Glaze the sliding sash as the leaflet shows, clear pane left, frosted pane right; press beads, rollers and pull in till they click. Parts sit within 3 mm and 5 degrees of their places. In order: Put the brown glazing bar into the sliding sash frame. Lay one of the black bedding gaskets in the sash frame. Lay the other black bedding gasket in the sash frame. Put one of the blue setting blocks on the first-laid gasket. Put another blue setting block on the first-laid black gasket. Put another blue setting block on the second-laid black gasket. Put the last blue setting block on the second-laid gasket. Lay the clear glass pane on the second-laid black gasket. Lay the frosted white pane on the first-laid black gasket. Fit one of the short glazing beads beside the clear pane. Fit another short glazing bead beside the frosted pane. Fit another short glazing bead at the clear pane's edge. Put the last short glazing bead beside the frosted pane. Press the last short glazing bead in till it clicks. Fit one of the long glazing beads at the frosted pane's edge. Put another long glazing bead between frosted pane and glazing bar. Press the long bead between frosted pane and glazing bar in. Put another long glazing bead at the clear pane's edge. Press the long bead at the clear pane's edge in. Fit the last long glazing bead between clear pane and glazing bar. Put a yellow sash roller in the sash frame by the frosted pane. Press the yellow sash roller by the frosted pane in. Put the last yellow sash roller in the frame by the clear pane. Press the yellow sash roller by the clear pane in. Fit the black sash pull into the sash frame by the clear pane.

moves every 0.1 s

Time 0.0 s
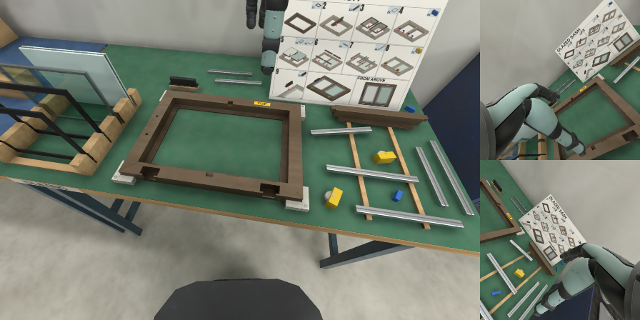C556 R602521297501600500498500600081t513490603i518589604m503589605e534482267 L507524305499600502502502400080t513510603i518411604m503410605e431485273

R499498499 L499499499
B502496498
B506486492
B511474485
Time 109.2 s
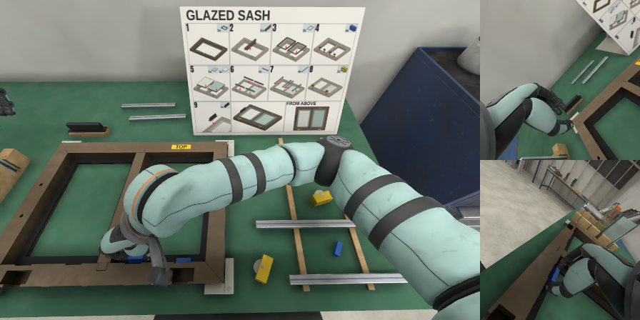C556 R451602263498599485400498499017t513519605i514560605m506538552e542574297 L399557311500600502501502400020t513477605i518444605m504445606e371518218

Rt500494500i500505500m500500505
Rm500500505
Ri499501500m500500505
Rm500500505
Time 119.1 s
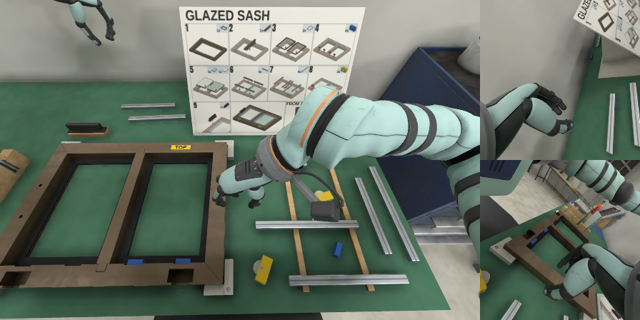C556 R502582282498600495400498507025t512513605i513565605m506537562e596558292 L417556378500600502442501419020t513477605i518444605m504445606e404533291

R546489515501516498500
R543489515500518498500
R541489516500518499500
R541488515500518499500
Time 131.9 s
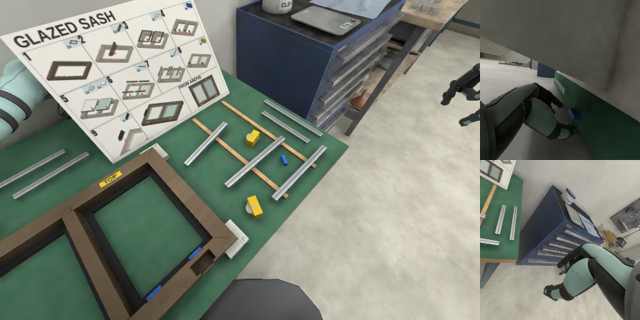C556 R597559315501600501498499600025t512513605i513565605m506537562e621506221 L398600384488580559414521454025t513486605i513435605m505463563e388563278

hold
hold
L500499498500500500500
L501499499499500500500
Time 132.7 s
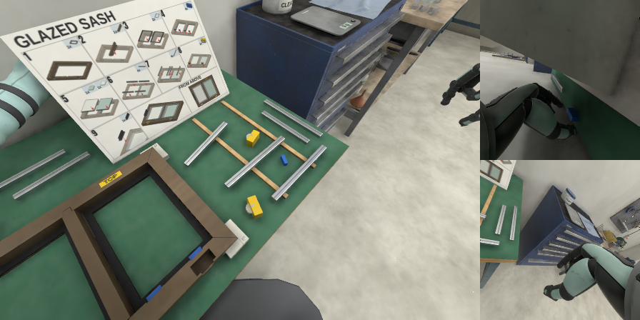C556 R597559315501600501498499600025t512513605i513565605m506537562e621506222 L399602386483583553417517446025t513486605i513435605m505463563e390562281

L502507500
L501506499500499501500t500495500i500504500
L500503499500499500500t500490500i500509500
L501499499499500499500t500488500i500511500
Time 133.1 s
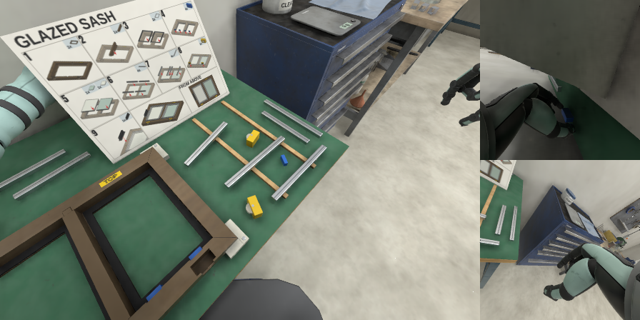C556 R597558315501600501498499600025t512513605i513565605m506537562e621506222 L399604386481583552418516444017t512481605i513440605m505463563e391563281

Lt500487499i500511500
Lt500497499i500504500
Lt501493498i501507498m500500498
L499496497t502488496i502513496m500500497
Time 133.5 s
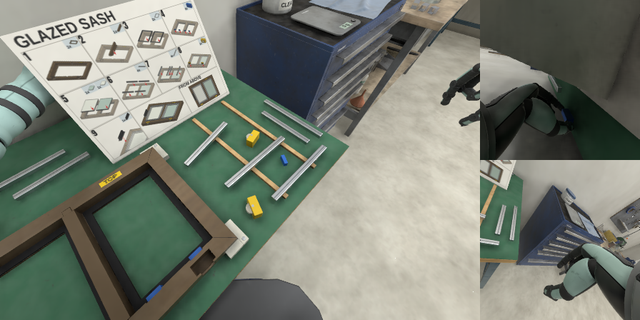C556 R597559315501600501498499600025t512513605i513565605m506537562e621506222 L400604386481584551418516445013t512479605i513442606m505463562e391562281

L497490494t502483495i502516495
L493485488499499498500m500500497e488489492
L486488479497497496500t501482495i502516495m500500497
L479493471495496494500
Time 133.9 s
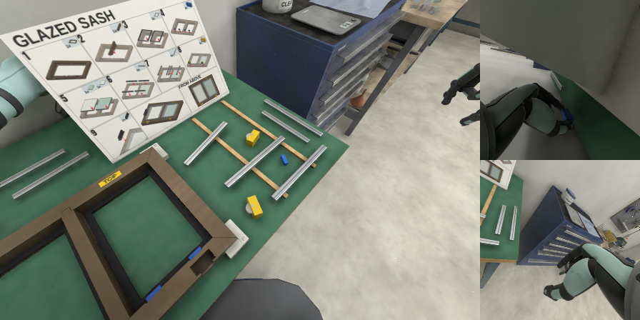C556 R597558315501600501498499600025t512513605i513565605m506537562e620506221 L395600379483586548421517441012t512478604i512443605m505463558e385558276

L474495468494495492500m500500497
L472495466493495491500
L473494466493495491500
L474493465493495491500t502483495m500500498
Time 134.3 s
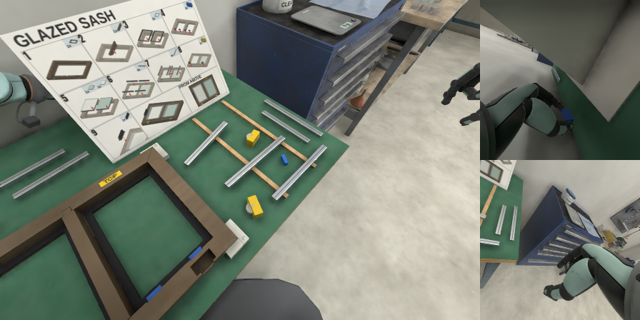C556 R597558315501600501498499600025t512513605i513565605m506537562e621506222 L383598365491592538428521433012t512478604i512443605m505463556e376555265

L478491463492496493500
L484489461491496495500
L494486457489498498500m500499498
L503482453488500501500e490468471
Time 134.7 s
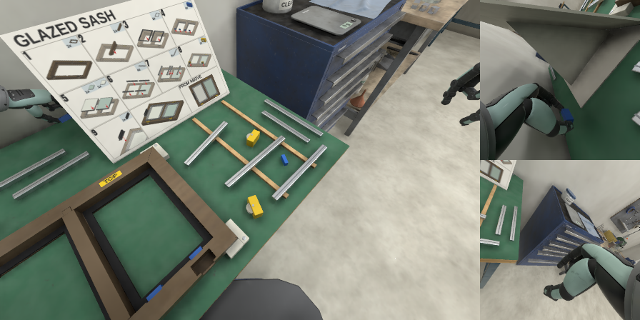C556 R597558315501600501498499600025t512513605i513565605m506537562e621506222 L378594349494596526433516428012t512478604i512443605m505463554e369547252

L507479451487500502500e494464470
L509476451487500502500
L511475452487501502500
L515477454488501502500
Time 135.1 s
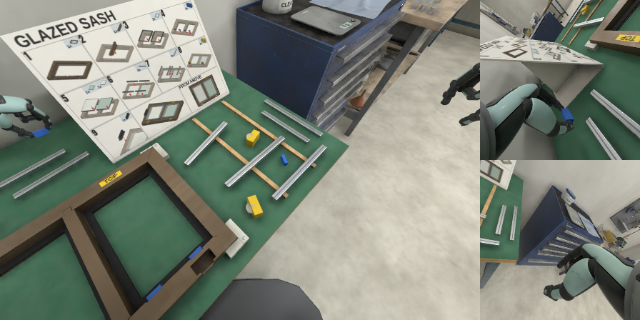C556 R597558315501600501498499600025t512513605i513565605m506537562e621506222 L382584326489599507432498426013t512478604i512443605m505462553e367531238

L524480459490501502500
L534484465492501502500
L542487471495502502500
L547490478497504501500
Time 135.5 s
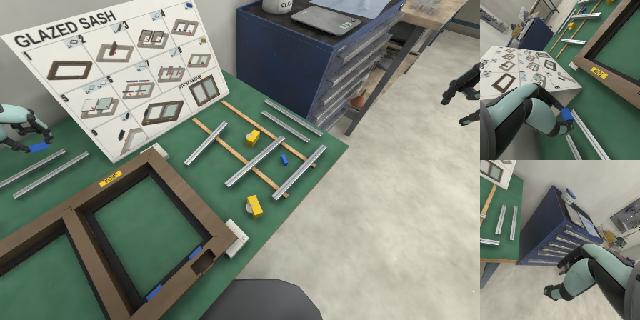C556 R597558315501600501498499600025t512513605i513565605m506537562e621506222 L398578311485599498431488428013t512478604i512443605m505462553e369521229

L551489491500508499500
L552489503502513497500
L550490511504516496500
L548491515505517495500
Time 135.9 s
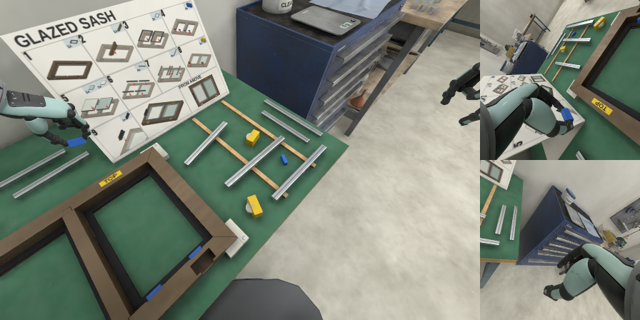C556 R597558315501600501498499600025t512513605i513565605m506537562e621506222 L420574313489599504418493443013t512478604i512443605m505462553e368526236

L548491514506518495500
L547491512506518496500e506520539
L547490513506517496500e510521541
L547491515506517496500e514523544
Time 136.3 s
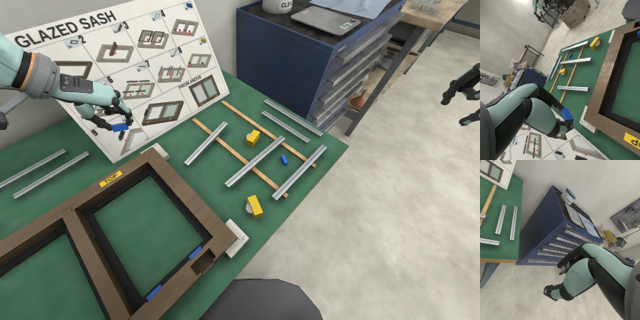C556 R597558315501600501498499600025t512513605i513565605m506537562e621506222 L441570320497599515406502467013t512478604i512443605m505462553e370537254

L544493514505516496500e517519541
L538494511505514496500
L527495507504510497500
L515496503502506498500
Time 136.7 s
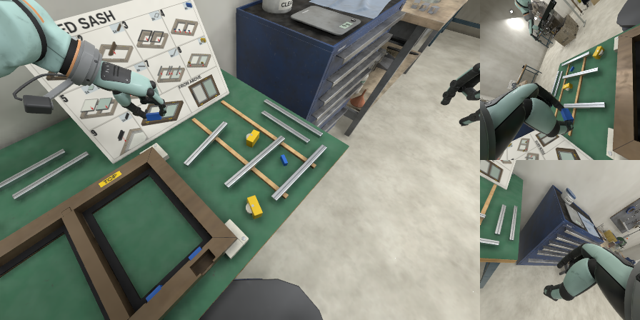C556 R597558315501600501498499600025t512513605i513565605m506537562e620506222 L456569324505598520401508486013t512478604i512443605m505462553e377543268

L507498500
L501499499501500499500
hold
hold
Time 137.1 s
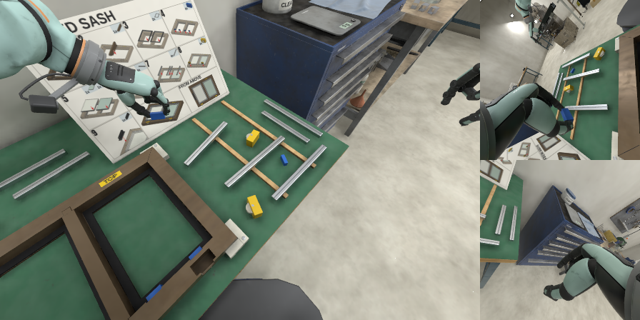C556 R597558315501600501498499600025t512513605i513565605m506537562e621506222 L457569324506598521401509487013t512478604i512443605m505462553e378544269

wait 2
L499498500
L498499500
L498499500
hold
